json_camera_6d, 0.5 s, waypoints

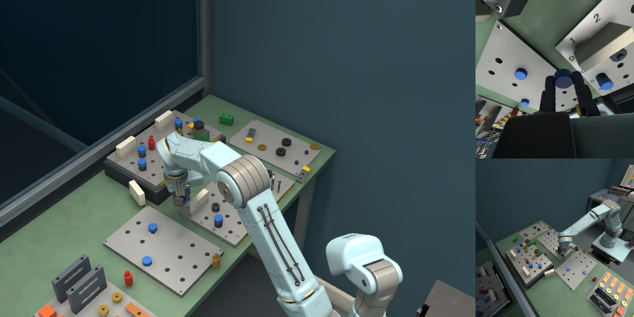R -180 121 1551, -3 75 66, 92 -23 30, 25. Base. Camera 2070, 4 -75 -66
{"arm": {"position": [-0.180, 0.121, 1.551], "rotation": [-0.380, -0.620, 0.686, 0.924, -0.231, 0.304], "gripper": 0.025}, "base": [0.000, 0.000, 0.000]}

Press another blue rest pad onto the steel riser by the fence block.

{"arm": {"position": [-0.083, 0.114, 1.583], "rotation": [-0.417, -0.606, 0.677, 0.909, -0.258, 0.328], "gripper": 0.016}, "base": [0.000, 0.000, 0.000]}
